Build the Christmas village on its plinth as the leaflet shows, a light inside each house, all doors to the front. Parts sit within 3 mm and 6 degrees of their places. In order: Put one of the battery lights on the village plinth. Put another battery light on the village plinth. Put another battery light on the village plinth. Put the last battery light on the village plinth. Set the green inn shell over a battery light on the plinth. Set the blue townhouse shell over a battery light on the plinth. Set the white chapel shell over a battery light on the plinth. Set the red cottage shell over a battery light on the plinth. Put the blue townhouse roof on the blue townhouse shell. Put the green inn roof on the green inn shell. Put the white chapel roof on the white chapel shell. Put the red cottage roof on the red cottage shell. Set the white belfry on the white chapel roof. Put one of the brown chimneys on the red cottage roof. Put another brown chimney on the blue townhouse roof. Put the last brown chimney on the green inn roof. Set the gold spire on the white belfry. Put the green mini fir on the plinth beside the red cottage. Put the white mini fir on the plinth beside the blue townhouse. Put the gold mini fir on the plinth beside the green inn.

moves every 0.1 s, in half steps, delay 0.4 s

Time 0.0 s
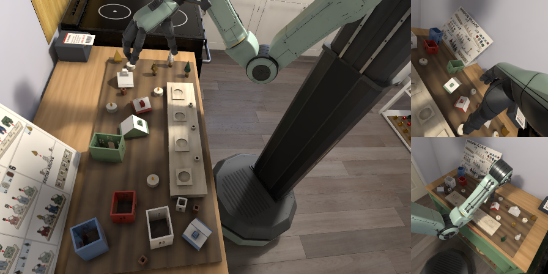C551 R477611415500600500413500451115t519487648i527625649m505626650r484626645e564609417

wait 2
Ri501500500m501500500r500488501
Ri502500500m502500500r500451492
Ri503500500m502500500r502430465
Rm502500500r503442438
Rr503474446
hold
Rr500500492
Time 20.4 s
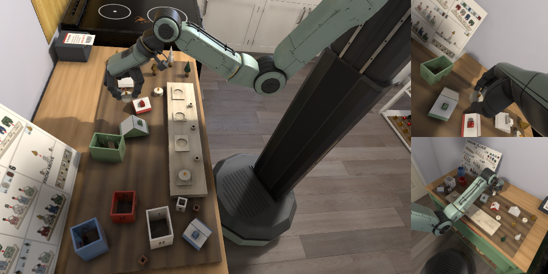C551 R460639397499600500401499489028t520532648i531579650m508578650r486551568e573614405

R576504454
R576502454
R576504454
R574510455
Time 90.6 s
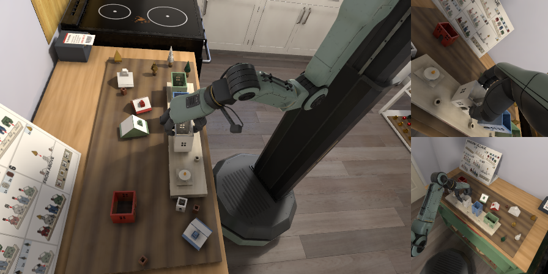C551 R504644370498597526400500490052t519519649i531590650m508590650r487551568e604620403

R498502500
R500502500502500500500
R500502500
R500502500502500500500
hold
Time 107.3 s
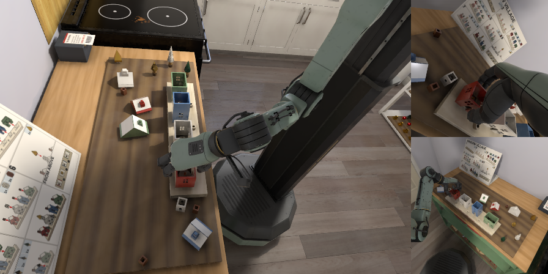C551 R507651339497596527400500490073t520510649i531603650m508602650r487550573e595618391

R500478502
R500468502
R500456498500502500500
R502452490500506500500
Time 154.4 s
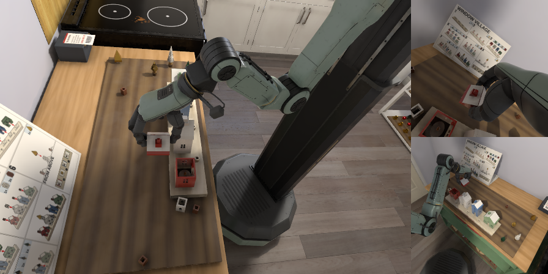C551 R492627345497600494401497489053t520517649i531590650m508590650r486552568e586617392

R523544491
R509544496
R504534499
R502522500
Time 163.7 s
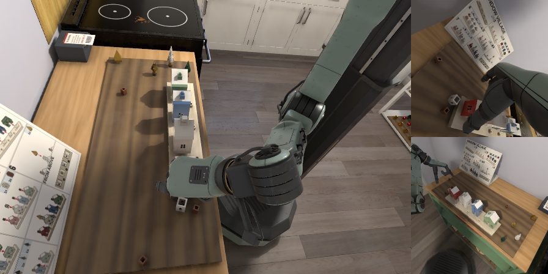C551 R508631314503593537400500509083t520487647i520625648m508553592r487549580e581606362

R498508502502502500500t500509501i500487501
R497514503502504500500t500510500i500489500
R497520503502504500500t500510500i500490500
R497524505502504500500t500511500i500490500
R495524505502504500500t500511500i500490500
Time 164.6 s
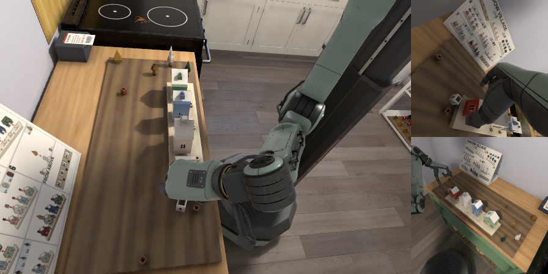C551 R508636315504592539401499513053t520505649i520601650m508553590r487549580e581607362

R497526503502504500500t500510500i500495500
R499526504t500505500i500499500
R500524502500502500500t500501499i500494499m500500499r500500499
R500526500t500499500i500499500m500500501r500499500
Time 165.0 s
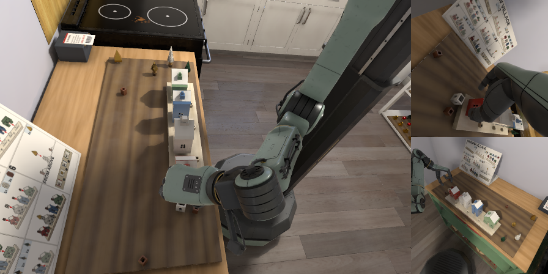C551 R507642316507591541401500517032t520519649i520588650m508552590r487549580e580606362

R500526498t500503500i500498500m500500501
R502526500m500500501
R502522500t500501500i500499500
R500516500t500504499i500495499m500500498r500501499
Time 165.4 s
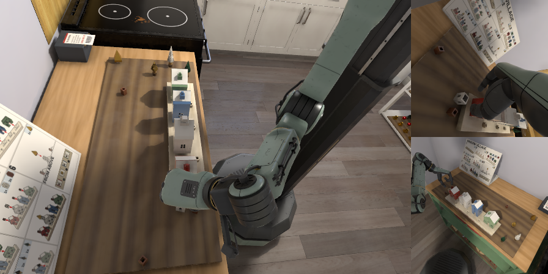C551 R507648317508591541402500519024t520525648i520583650m508552589r487549579e580606362

R498510500t500502500i500499500m500500499r500501500
Rt500502500i500498500
R500502500t500505499i501495499m500500498r500500498
Rt500499500i500501500m500500501r500499500
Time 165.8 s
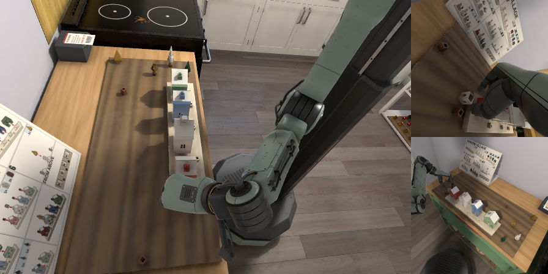C551 R507653317508591541402500519021t520528649i520583650m508552590r487548580e580607363

Rt499499501r500500501
hold
Rt500497500i499503500
hold
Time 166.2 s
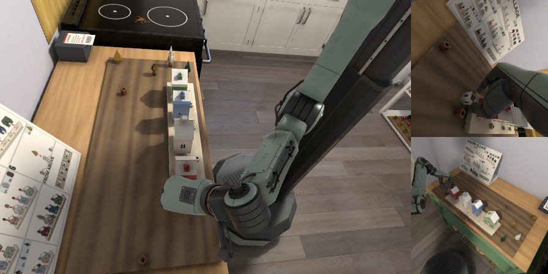C551 R507654317508591541402500519014t520532648i521579649m508552588r487549579e580607363

R500504502502500500500
R500508502
R500510502
R500510502
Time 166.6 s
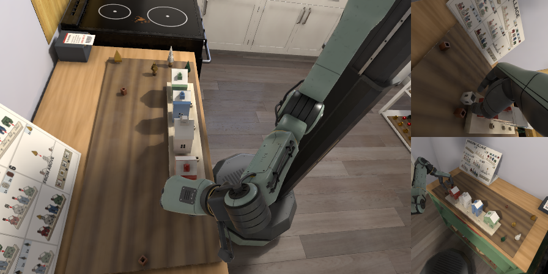C551 R507654317507591541402500519021t519528648i520584650m508552590r487549580e580607363

R500510502
R500510500
R500510500
R500510500
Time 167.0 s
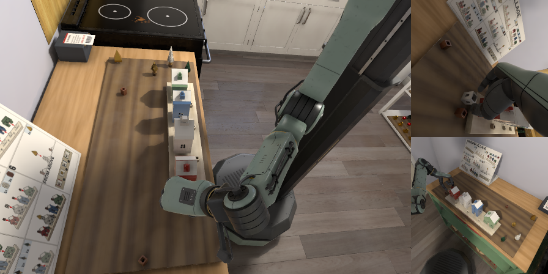C551 R506656317507590542402499519022t519527648i520584650m508552590r487549580e580607363

R500508500
R502506500
hold
hold
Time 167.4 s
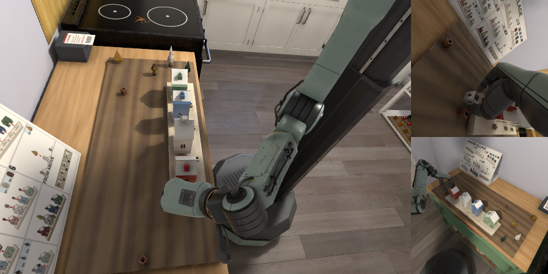C551 R506659317507590542402499519022t519527648i520584650m508552590r487549580e580607363

hold
Rt500503500i500498500
Rt500505500i500497500
Ri500497500
Rt500504500i500496500
Rt500503500
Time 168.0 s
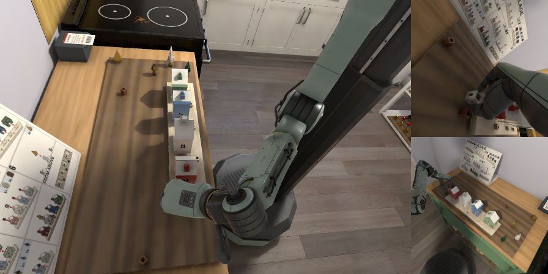C551 R507659317507591542402499519021t519528648i520584650m508552590r487549580e581607363

Rt500503500i501496500
Rt500503500i501496500
Rt500503500i500496500
Rt500499500i499500500
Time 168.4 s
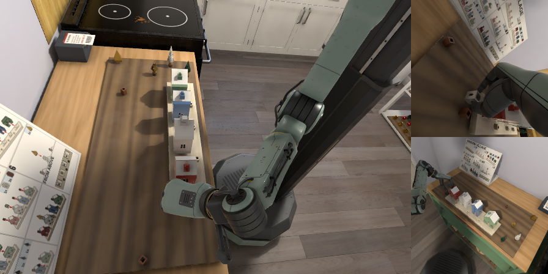C551 R507659317507591542402499519014t520533648i520580650m508552589r487549580e581607363

Rt500503499i500497499m500500499r500500498
Rt500507498i501494498m500500496r500500496
hold
Ri501494499m500500496r500500496
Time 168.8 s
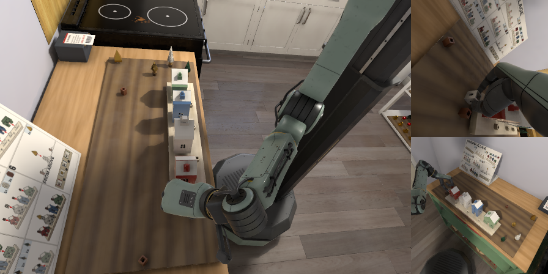C551 R507659317507591542402499519011t520534649i520578650m508552589r487549580e581607363

Rm500500496r500500497
Rm500500496r500500497
Rt501507499m500500496r500501497
hold
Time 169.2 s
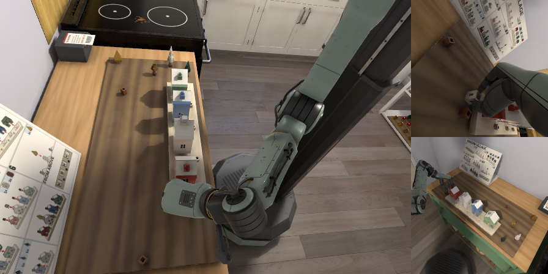C551 R507659317507591542402499519010t519536648i521577650m508552585r487549576e581607363

R500498500m500500496r500501497
R500492500
R500484500m500501497r500501497
R500474500
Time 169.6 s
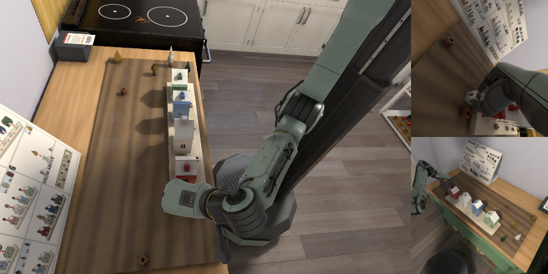C551 R507659317507591542402499519010t519536648i521577650m508552580r487550572e581607363

R502464500
R502454500m500501499r500501499
R501442504500498500500
R496432507500494500500
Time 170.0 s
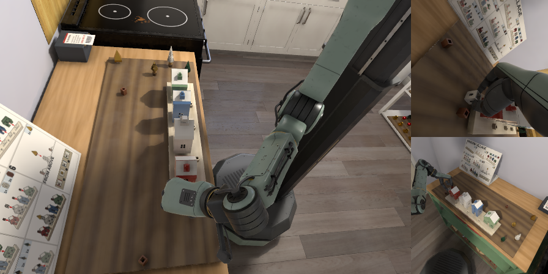C551 R507656317507591542402499519010t520536648i521577650m508553577r487551569e581607363

R495424511500488500500
R498418516502480498500
R499418524502476498500
R495422538500478500500
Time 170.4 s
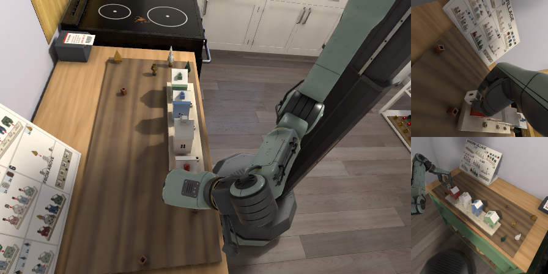C551 R507643318506591541401499516010t520536648i521577650m508554576r486552568e581607363

R495434556500482500500
R497452575502488498500
R497468585502494498500
R498480590
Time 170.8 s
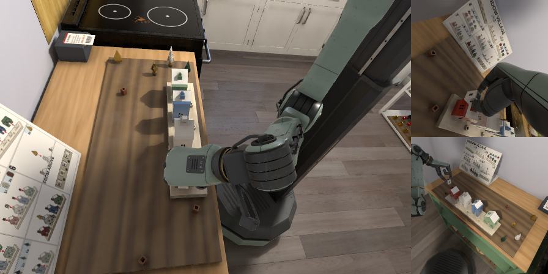C551 R506625323499591542400499500010t520536648i521577650m508554576r486552568e581609367

R498486590502498500500
R498486590
R497486587
R496488579
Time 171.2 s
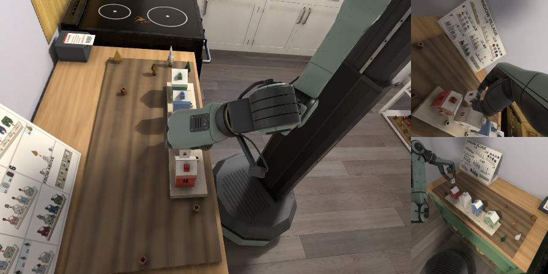C551 R505617341497591541400500494010t520536648i521577650m508554576r486552568e583613376

R497492569
R499500557
R502510544
R501520523502500500500
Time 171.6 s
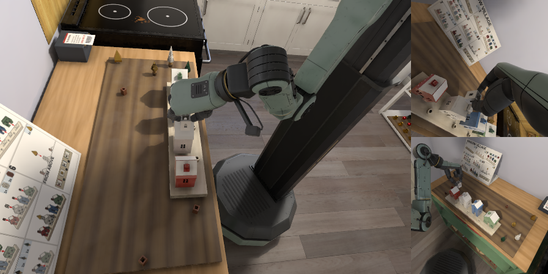C551 R504614361496591542400499493010t520536648i521577650m508554576r486552568e586616386

R499524506
R498520500
R500512500
hold
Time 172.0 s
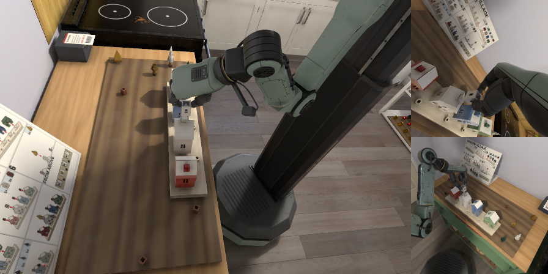C551 R504616370496591542400499493010t520536648i521577650m508554576r486552568e590617391

hold
R500500500
hold
hold
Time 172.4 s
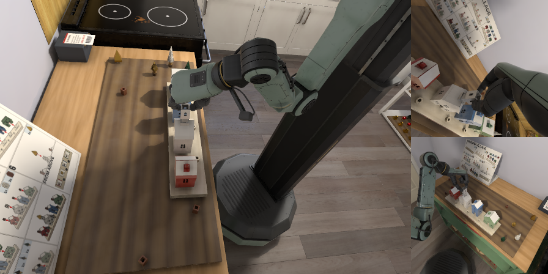C551 R504619370496590543400500493010t520536648i521577650m508554576r486552568e591618392

hold
R502502500
R502502498500498502500
hold
R502502498
R502502500500500502500
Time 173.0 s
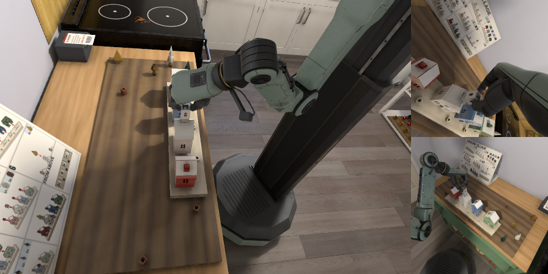C551 R504619370496590543400499493010t520536648i521577650m508554576r486552568e591618393

R500502500
R500500500500498502500
R500502500
R502502500500500502500
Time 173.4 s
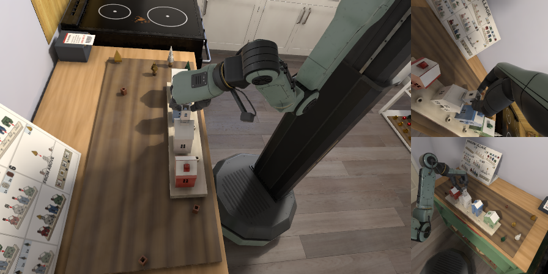C551 R505620370495590542400498492010t520536648i521577650m508554576r486552568e593618393

hold
R500500500
R500502498502498502500
hold
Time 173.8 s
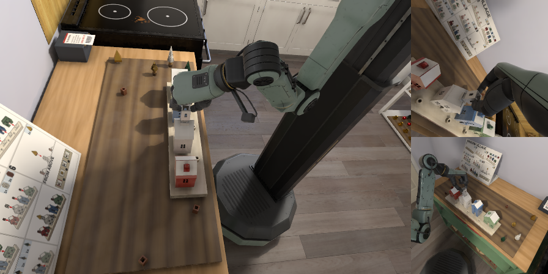C551 R505620370493591542400497491010t520536648i521577650m508554576r486552568e594618394

R500500500500500500500
hold
hold
hold
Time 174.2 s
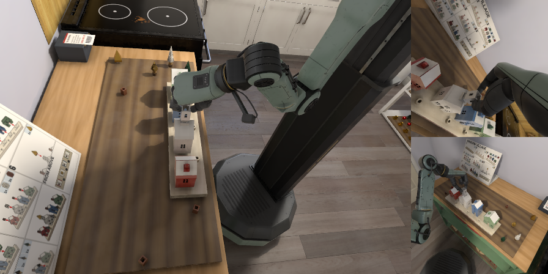C551 R505621370492590542401496490010t520536648i521577650m508554576r486552568e595619395

hold
R500502502
R502504502
R502504502
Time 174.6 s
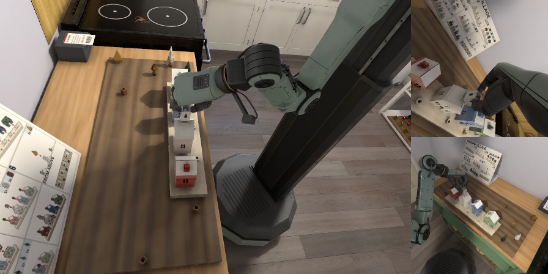C551 R505620370492590542401496491010t520536648i521577650m508554576r486552568e594619395

hold
R500502500
hold
R500504500
hold
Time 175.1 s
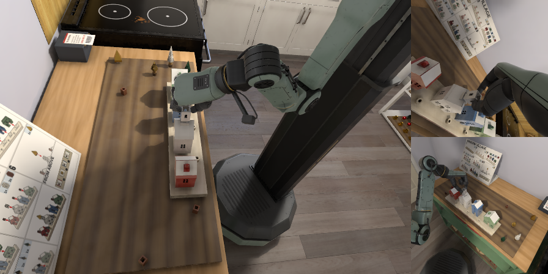C551 R505621370492590542401496491010t520536648i521577650m508554576r486552568e595619395

R498504502
R498504500
hold
R500502500
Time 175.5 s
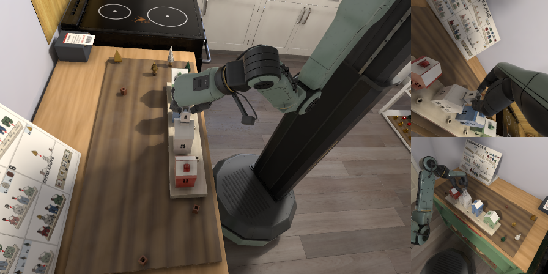C551 R505622370492590542401496491010t520536648i521577650m508554576r486552568e595619395

R500504500
R500506500
hold
R500504500
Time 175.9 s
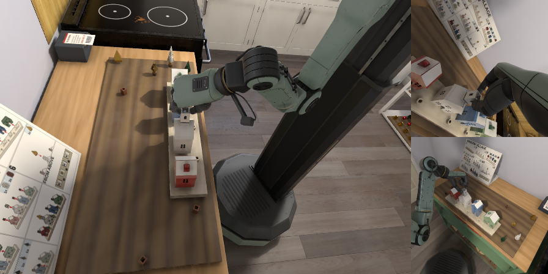C551 R504623370492590542401496491010t520536648i521577650m508554576r486552568e595619395

R500504500
hold
R500500500
hold
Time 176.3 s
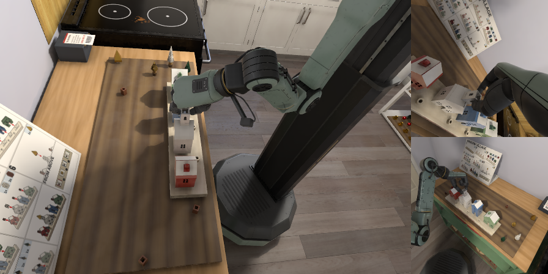C551 R504624370492590542401496491010t520536648i521577650m508554576r486552568e596619396

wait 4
Rt501504499i500496499
Rt500501500i500499500
Rt500499500i500501500
hold
Rt500499500i500501500
Rt500499500i500501500
Rt500496500i499504500
Rt500492500i499507500m500501504r500498505
Rm500499507r500497508
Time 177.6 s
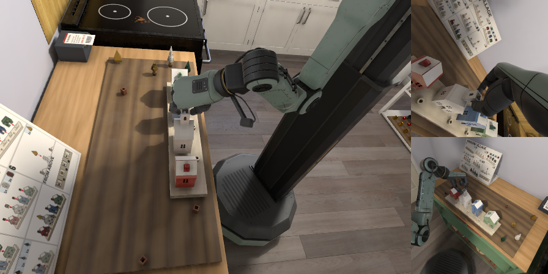C551 R504624370492590542401496491013t519534649i521579650m508554576r486552568e596619396

Rm500500507r500497508
Rm500500505r500499506
Rr500500504
R500498502m500500503
R500492502
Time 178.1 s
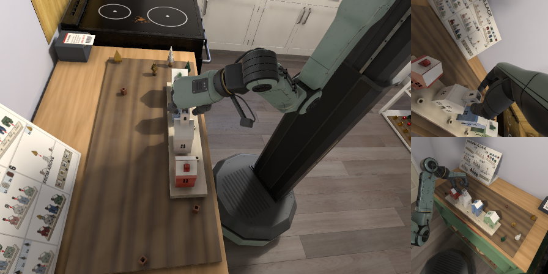C551 R504624370492590542401496491024t519527649i520586650m508554582r487549575e596619396

R500484500m499500502r500500501
R500476498m499500502
R499470494
R502466484m500499502
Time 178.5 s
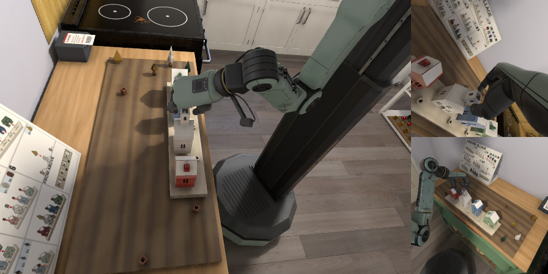C551 R504623371492590542401496491025t519526649i520586650m508554586r487549579e596619396

R505472468498502500500
R512488449497504497500
R515502434m500500501
R516510422497502497500
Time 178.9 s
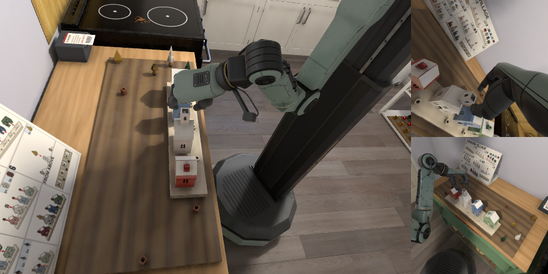C551 R505617369492590542401496490024t519526649i520586650m508553588r487548580e592618393

R518514414497504497500m500500501
R519516406494504499500
R522516402494504499500
R522514402495504497500
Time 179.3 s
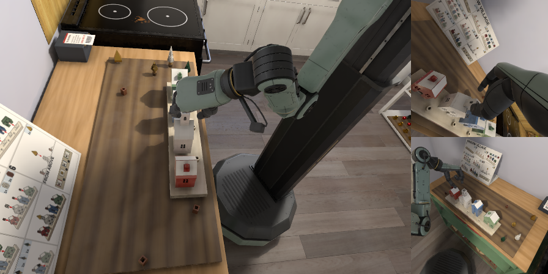C551 R508616355494591540400497493024t519526649i520586650m508553589r487548580e589616386

R521518406495506497500
R524530411494510499500
R522548423494514499500
R512572447494522499500
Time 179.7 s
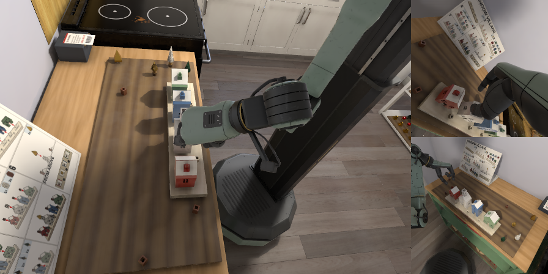C551 R512620334497592538400498496024t519526649i520586650m508553589r487548580e586613375

R502588472496526499500
R498590491496528499500
R498584500498526500500
R500576502498518500500
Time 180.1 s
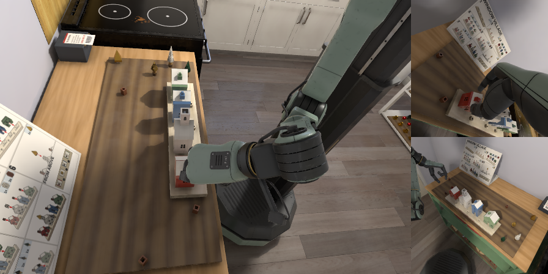C551 R517631317502594535400499509024t519526649i520586650m508553589r487548580e586610366

R500566500498510502500
R500556500
R500546498498502500500
R500538498
